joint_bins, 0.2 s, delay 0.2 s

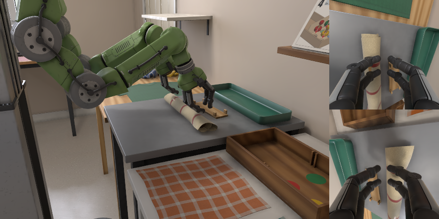R joints -13 -18 41 92 140 110 -26, 520 -118 74, 43 2 -90, -90 -4 -43, 13, tips 18 -15 147, 18 15 146, -18 16 146, -18 -15 147. L joints -15 -8 23 105 134 117 -24, 512 112 75, 43 1 -90, 90 3 43, 14, tips 18 15 147, 18 -15 147, -18 -15 147, -18 15 146. Torso joints 757. Base. Camera 106 -950 414, 29 89 -36, 95 -32 -2

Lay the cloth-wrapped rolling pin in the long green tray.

129 130 130 124 126 134 124 30 128 127 128 128 128 128 128 128 128 128 127 128 129 130 130 124 125 135 125 31 128 129 128 128 127 128 128 127 128 128 129 128 128 128 128 128
